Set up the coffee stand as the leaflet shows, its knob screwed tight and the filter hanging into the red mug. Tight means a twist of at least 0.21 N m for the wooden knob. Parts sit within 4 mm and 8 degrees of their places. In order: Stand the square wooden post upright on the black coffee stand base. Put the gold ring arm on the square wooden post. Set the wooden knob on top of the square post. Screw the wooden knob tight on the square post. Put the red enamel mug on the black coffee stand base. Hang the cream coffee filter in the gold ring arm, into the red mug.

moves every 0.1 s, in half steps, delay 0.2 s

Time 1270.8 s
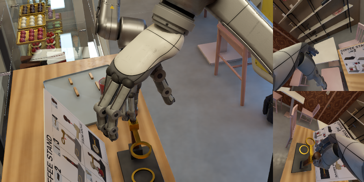C536 R483680471500600500473500404028t515528634i525573635m506573635r489543571e485583568 L491603374500600500583500556104t509510633i525388635m507387635r489387631e575600347

Rt500505499i500499500m500498499
Rt501515496i499496498m500494497r500500497
Rt502524492i499492497m500491496
Rt502523492i499491497r500500497
Rt502523493i499490498m500489496r500500497
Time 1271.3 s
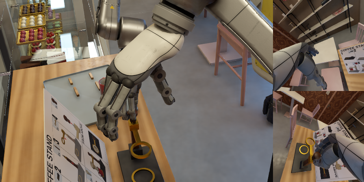C536 R483680471500600500473500404023t515531634i525570635m506570635r489544569e485583568 L491603374500600500583500556104t509510633i525388635m507387635r489387631e575600347

Rt501515496i499493498m500492497r500500497
Rt501514496r500500497
Rt501514496i499494498m500493497r500501497
Rt500507498i499497499m500497499r500500499
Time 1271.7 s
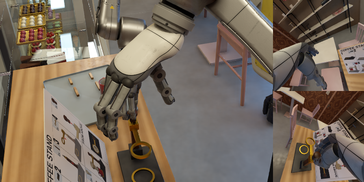C536 R483680471500600500473500404022t516532634i526570635m507570635r489544566e485583568 L491603375500600500583500556104t509510633i525388635m507387635r489387631e575600347

Rt500501500i500500501m500500501r500500502
Rt500500499i500501500m500501500
Rt500500499
Rt500500499i500501500m500501500
Ri500502500m500501500
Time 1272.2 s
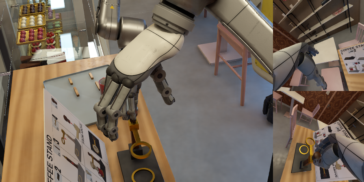C536 R483680471500600500473500404026t515529633i526571635m507571635r489544566e485583568 L491603374500600500583500556104t509510633i525388635m507387635r489387631e575600347

Rt499496500i500505500m500505499
Rt499495501i500504500m500505500r500500502
Ri500503500r500500504
Rt500498501
Ri500501500r500500503
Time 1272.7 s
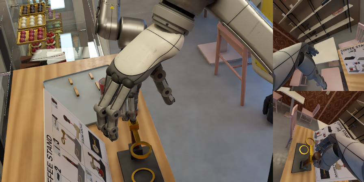C536 R483680471500600500473500404035t514524634i526575635m507576635r489544568e485583568 L491603374500600500583500556104t509510633i525388635m507387635r489387631e575600347

Rt500501500
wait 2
Rt501504500i500498501m500497500
Rt501506500i500497500m500495500
Ri500496500
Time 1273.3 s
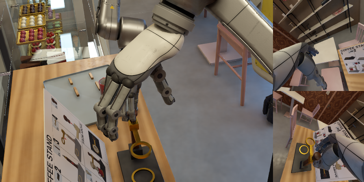C536 R483680471500600500473500404035t514525634i526576635m507576635r489544571e485583568 L491603375500600500583500556104t509510633i525388635m507387635r489387631e575600347

Rt501505500i500495500m500495500
Rt500499500i500496500
Rt500504499i500499500m500499500
Rt501512497i499497499m500496498r500500498
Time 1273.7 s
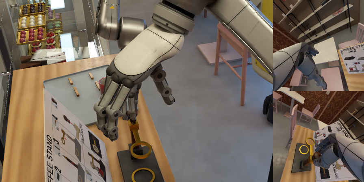C536 R483680471500600500473500404026t515529635i526570635m507570636r489544571e485583568 L491603375500600500583500556104t509510633i525388635m507387635r489387631e575600347

Rt502520494i499494498m500493497r500500497
Rt502519494m500492496r500500497
Rt501516496i499494498m499492497r500500497
Rt501514496r500500497
Rt501514497r500500497
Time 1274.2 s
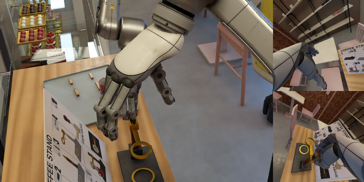C536 R483680471500600500473500404022t516532634i526570635m507570635r489544568e485583568 L491603375500600500583500556104t509510633i525388635m507387635r489387631e575600347

Rt501514496m500493498r500501497
Rt500507498i500497499m500497499r500500499
Rt500501500i500501500m500501500r500500502
Rt500499500
Ri500501500m500501500
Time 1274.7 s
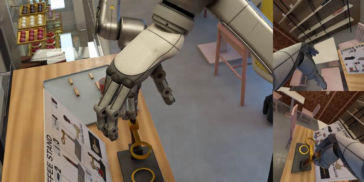C536 R483680471500600500473500404023t515531634i525570635m506570635r489544564e485583568 L491603375500600500583500556104t509510633i525388635m507387635r489387631e575600347

Ri500501500m500501500
Rt500500499i500502500m500502500
Rt499497500i500504500m500504500
Rt499496500i500503500
hold
Ri500501500m500502500r500500502
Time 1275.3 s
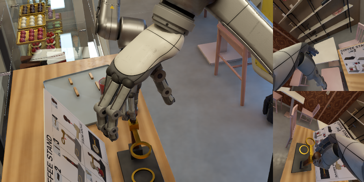C536 R483680471500600500473500404030t515528634i525574635m506574635r489544566e485583568 L491603374500600500583500556104t509510633i525388635m507387635r489387631e575600347

Rr500499503
Ri500501500r500499504
Ri500501501m501500500
hold
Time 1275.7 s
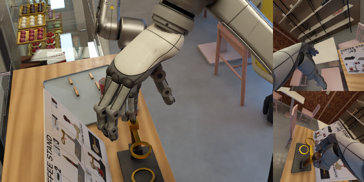C536 R483680471500600500473500404035t514525634i525575635m506576635r489543569e485583568 L491603374500600500583500556104t509510633i525388635m507387635r489387631e575600347

Rt501504500i500498500m500497500
Rt501505500i500494500m500495500
Rt501505500
Rt501504500i500495500m500495500
Rt500502500i500499500m500499500
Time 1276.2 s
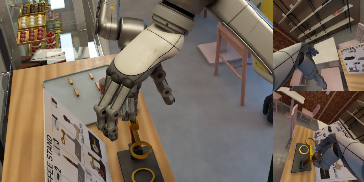C536 R483680471500600500473500404028t515529634i526572636m507573635r489543571e485583568 L491603374500600500583500556104t509510633i525388635m507387635r489387631e575600347

Rt501510497i499496498m500496498r500501498
Rt502519494i499492497m500493496r500500497
Rt502521493i499491497m499491496r500500497
Rt502522493i499489497m499490496r500500497
Rt502522493r500500497
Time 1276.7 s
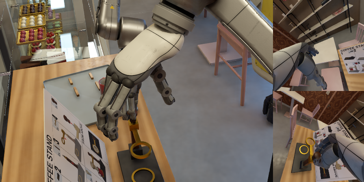C536 R483680471500600500473500404022t515532634i525569635m507570634r489543569e485583568 L491603375500600500583500556104t509510633i525388635m507387635r489387631e575600347

Rt502522493m500490497r500500497
Rt501522493r500501497
Rt501521493i498490497m500491497r500501497
Rt501511497i499495499m500496498r500500499
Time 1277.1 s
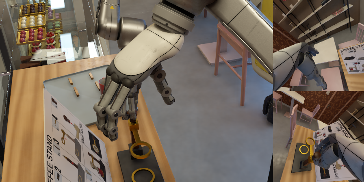C536 R483680471500600500473500404021t516532634i526569635m506570634r489543565e485583568 L491603375500600500583500556104t509510633i525388635m507387635r489387631e575600347

Rt500501500i501500500m500500499r500499502
Rt500499500i500501500m500501500
hold
Rt500500499i499501500m500501500
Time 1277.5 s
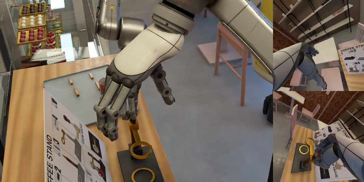C536 R483680471500600500473500404024t515530634i526570635m506570634r489543564e485583568 L491603375500600500583500556104t509510633i525388635m507387635r489387631e575600347

Rt500500499i500501500m500501500
Rt500497500i500504500m500505500
Rt499496500m500504500
Rm500502500
Ri500502500m500501500r500500502
Ri500502500r500500504
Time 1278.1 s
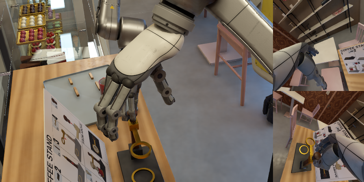C536 R483680471500600500473500404032t515526634i526574635m506575635r489543565e485583568 L491603374500600500583500556104t509510633i525388635m507387635r489387631e575600347

Rr500500505
hold
Rm500501500
Rt500502501i500497501m500498501r500500501
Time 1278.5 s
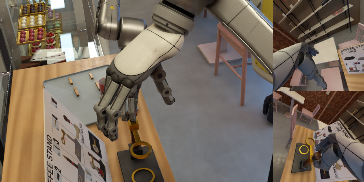C536 R483680471500600500473500404035t514525634i526576635m506576635r489543570e485583568 L491603374500600500583500556104t509510633i525388635m507387635r489387631e575600347

Rt500503501i500496501m500496501
Rt501504500i500495500
Rt501505500i500495500m500495500
Rt500502499i500497499m500499499
Rt501509498i499494498m500496498r500500499
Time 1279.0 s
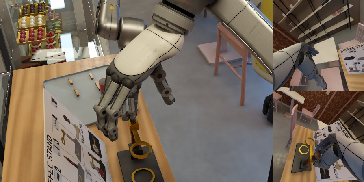C536 R483680471500600500473500404028t515528634i526572636m506572636r489543571e485583568 L491603374500600500583500556104t509510633i525388635m507387635r489387631e575600347

Rt501517495i498491497m500492497r500500497
Rt502523493i498489497m500490496
Rt502522493r500500497
Rt502522493i499489497m500490496r500500497
Rt502522493r500500497
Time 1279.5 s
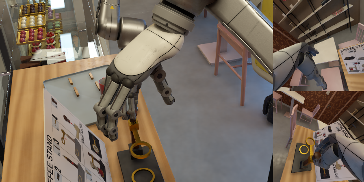C536 R483680471500600500473500404022t515531634i525569635m506569634r489543568e485583568 L491603375500600500583500556104t509510633i525388635m507387635r489387631e575600347

Rt501521494m500491497r500500497
Rt501519494i498490497r500501497
Rt500510498i499495499m500496499r500500499
Rt500500499i500499500m500500499r500500502
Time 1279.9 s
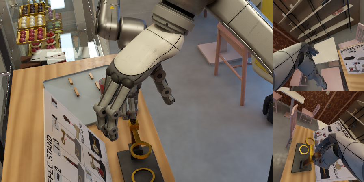C536 R483680471500600500473500404021t515531634i526568635m507569635r489543565e485583568 L491603375500600500583500556104t509510633i525388635m507387635r489387631e575600347

Rt500499500i500501500m500501500
hold
Rt500500499i500501500m500501500
Rt500500499i500501500m500501500
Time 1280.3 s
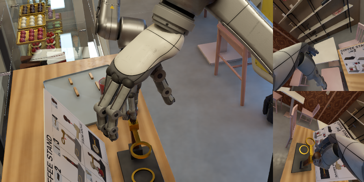C536 R483680471500600500473500404025t515529634i526570635m507571635r489544566e485583568 L491603374500600500583500556104t509510633i525388635m507387635r489387631e575600347

Rt499496500i500505500m500505500
Rt499495501i500506500m500505500r500500503
Rt499496501r500500504
Rt500499500r500500504
hold
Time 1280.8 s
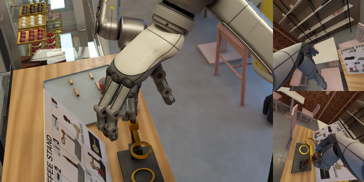C536 R483680471500600500473500404035t514525634i526575635m507576635r489543569e485583568 L491603374500600500583500556104t509510633i525388635m507387635r489387631e575600347

hold
Rr500500501
hold
Rt500503501i499496500m500497501
Rt501504501i499495500m500496501
Ri500495500m500496500
Rt501505500i500496500m500495500
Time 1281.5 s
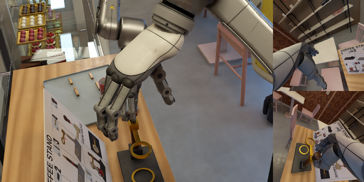C536 R483680471500600500473500404031t515527634i525573636m507574636r489543571e485583568 L491603374500600500583500556104t509510633i525388635m507387635r489387631e575600347

Rt501506499m500496499
Rt501514496i499494498m500494498r500500497
Rt502521493i499491497m499491496
Rt501518494r500500497
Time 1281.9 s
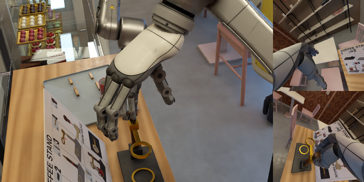C536 R483680471500600500473500404024t515530635i526570636m507571635r489543571e485583568 L491603375500600500583500556104t509510633i525388635m507387635r489387631e575600347

Rt501517495i499491498r500500497
Rt501517495r500500497
Rt501517495r500500497
Rt501517495r500501497
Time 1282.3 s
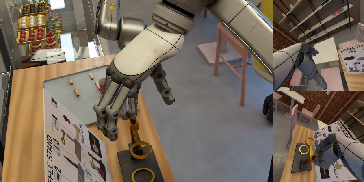C536 R483680471500600500473500404022t515532634i526569635m506570635r489544566e485583568 L491603375500600500583500556104t509510633i525388635m507387635r489387631e575600347

Rt501516496i498492498m500493498r500501497
Rt500508498i499496499m500497499r500500499
Rt500501500i501500500m500500499r500499502
Rt500500499i500501500m500501500
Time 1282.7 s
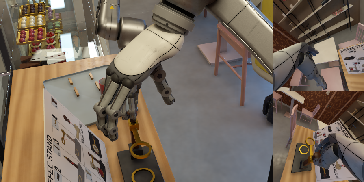C536 R483680471500600500473500404022t515531634i526569636m506569635r489544563e485583568 L491603375500600500583500556104t509510633i525388635m507387635r489387631e575600347

Rt500499500i500501500
Ri500501500m500501500
Ri500501500m500501500
Rt499496500i500505500m500505500
Rt499495500i500506500m500505500r500500503
Rr500500504
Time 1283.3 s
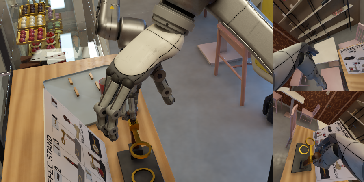C536 R483680471500600500473500404028t515528634i526572636m506572635r489543565e485583568 L491603374500600500583500556104t509510633i525388635m507387635r489387631e575600347

Rt500499500m501502500r500500504
Rr500500503
Ri499500500
hold
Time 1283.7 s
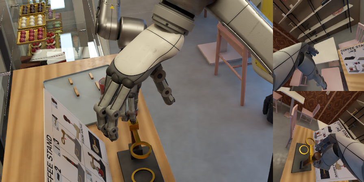C536 R483680471500600500473500404036t514525634i526577636m507577635r489543571e485583568 L491603374500600500583500556104t509510633i525388635m507387635r489387631e575600347

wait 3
Rt501504500i500496500m500497501
Rt501505500i500494500m500496500
Rt501505500i500494500m500495500
Rt501504500i500495500m500495500
Rt500502500i500499500m500499500
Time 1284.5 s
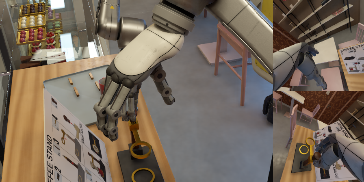C536 R483680471500600500473500404028t515528634i525572636m507574635r489543571e485583568 L491603374500600500583500556104t509510633i525388635m507387635r489387631e575600347

Rt501511497i500495498m500496498r500500498
Rt502519494i499491497m499493497r500500497
Rt502520494i499491497m499492497r500500497
Rt502521494i498489497m499490497r500500497
Rt502520494r500500497
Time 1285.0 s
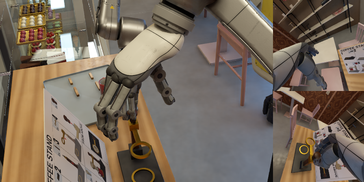C536 R483680471500600500473500404023t515531634i526569635m507571635r489543569e485583568 L491603375500600500583500556104t509510633i525388635m507387635r489387631e575600347

Rt501520494m500491497r500500497
Rt501518494i499490497m500493497r500501497
Rt501517495i499491497r500501497
Rt500509498i499496499m500497499r500500499
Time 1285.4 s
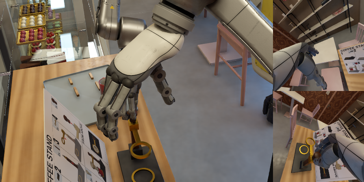C536 R483680471500600500473500404021t515532634i525569635m506569635r489543565e485583568 L491603375500600500583500556104t509510633i525388635m507387635r489387631e575600347

Rt500501500i499500500m500499500r500499502
Rt500499500i500501500m500501500
Ri500501500
Rt500500499i500501500m500501500
Rt500500499i500501500m500501500
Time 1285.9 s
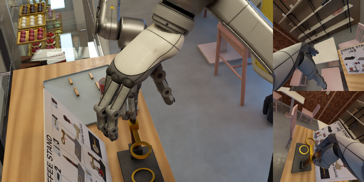C536 R483680471500600500473500404026t515529634i525571635m506571635r489543565e485583568 L491603374500600500583500556104t509510633i525388635m507387635r489387631e575600347

Rt499496500i500505500m500505500
Rt499495500i500505500m500506500r500500503
Ri500505500m500504500r500500504
Rt500498500r500500504
Rm501500500r500500503
hold
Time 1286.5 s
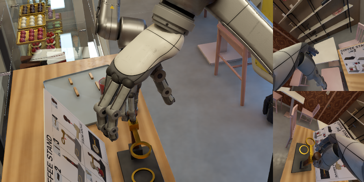C536 R483680471500600500473500404036t514524634i526576635m506576635r489543569e485583568 L491603374500600500583500556104t509510633i525388635m507387635r489387631e575600347

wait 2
Rt500503500i500496500m500497500r500500501
Rt501504500i500495500m500496500
Rt501504500i500495500m500496500
Rt501503500i500495500m500496500
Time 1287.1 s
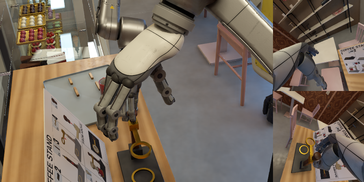C536 R483680471500600500473500404034t514525634i526575635m507575635r489543571e485583568 L491603374500600500583500556104t509510633i525388635m507387635r489387631e575600347

Rt500503500m500496500
Rt500503500
Ri500498500m500499500
Rt501511497i499494498m499495498r500501498
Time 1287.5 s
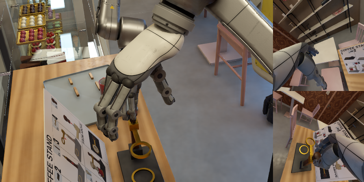C536 R483680471500600500473500404025t515529634i526569636m507571635r489543572e485583568 L491603374500600500583500556104t509510633i525388635m507387635r489387631e575600347

Rt502520494i498490497m499491496r500500497
Rt502521493i498490496m499490496r500500497
Rt501517495i499490497m500492497r500500497
Rt501513497i499492498m500494498r500500497
Rt500513497m500493498r500500497
Rt500513497m500494498r500500497
